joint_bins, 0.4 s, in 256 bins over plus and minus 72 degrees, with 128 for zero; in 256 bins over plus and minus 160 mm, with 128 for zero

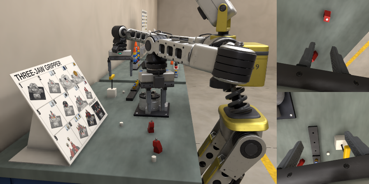R joints 93 29 -80 82 -89 101 -46, 505 -139 1005, -1 0 -100, 99 16 -1, 95. L joints 118 83 -108 135 -80 94 -20, 296 300 980, 0 0 -100, -95 -30 0, 36. Torso joints 387. Base. Camera 242 1135 1257, 13 -96 -26, -99 -13 0

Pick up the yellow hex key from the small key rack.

128 129 128 112 125 127 42 238 128 128 128 128 128 128 128 83 128 128 128 128
